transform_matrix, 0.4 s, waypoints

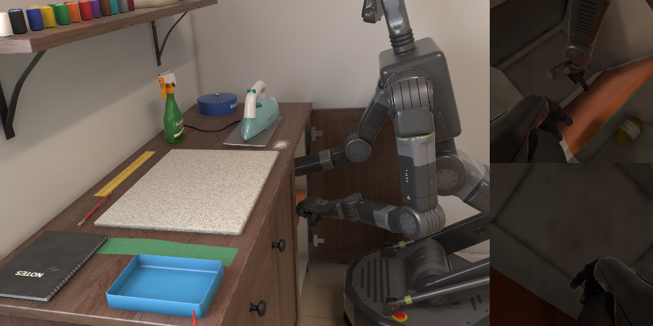R 706 -184 469, 55 0 -83, 83 0 55, 39, tips 15 9 124, 15 83 126, 6 44 74, -10 40 66, -21 39 60. L 407 -46 457, 54 -22 -81, -76 30 -58, 38, tips 15 -11 125, 15 -83 125, 6 -44 74, -10 -40 66, -21 -39 60. Camera 195 1443 1301, 25 -89 -38, -97 -24 -7
right matrix: -0.003 0.833 0.553 0.706 1.000 0.002 0.001 -0.184 -0.001 0.553 -0.833 0.469; gripper: 0.039; thumb: 0.015 0.009 0.124; index: 0.015 0.083 0.126; middle: 0.006 0.044 0.074; ring: -0.010 0.040 0.066; little: -0.021 0.039 0.060
left matrix: -0.370 -0.757 0.539 0.407 -0.929 0.300 -0.216 -0.046 0.002 -0.581 -0.814 0.457; gripper: 0.038; thumb: 0.015 -0.011 0.125; index: 0.015 -0.083 0.125; middle: 0.006 -0.044 0.074; ring: -0.010 -0.040 0.066; little: -0.021 -0.039 0.060

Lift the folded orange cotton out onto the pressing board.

right matrix: -0.002 0.831 0.556 0.705 1.000 0.002 0.001 -0.185 0.000 0.556 -0.831 0.480; gripper: 0.040; thumb: 0.015 0.008 0.124; index: 0.015 0.084 0.126; middle: 0.007 0.044 0.074; little: -0.021 0.040 0.059
left matrix: -0.368 -0.758 0.538 0.408 -0.930 0.299 -0.215 -0.046 0.001 -0.579 -0.815 0.457; gripper: 0.037; middle: 0.007 -0.043 0.075; little: -0.021 -0.039 0.059
